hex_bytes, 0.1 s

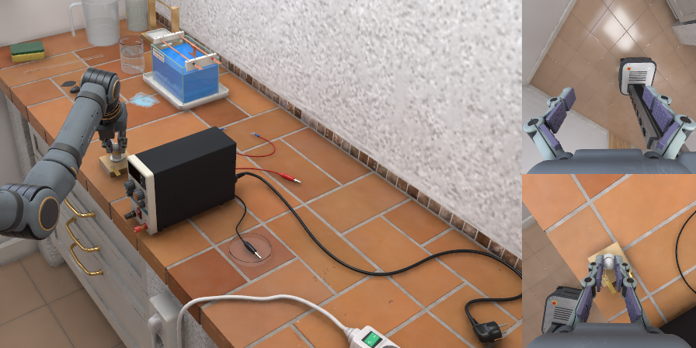R -296 849 1223, -2 91 41, 100 0 5, 18. L -954 641 1016, 0 100 0, 99 0 -13, 106. Camera 908, 3 60 80, 100 -5 0

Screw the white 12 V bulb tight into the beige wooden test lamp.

7FB7FE8047937FB8D9D99800800800800800800000
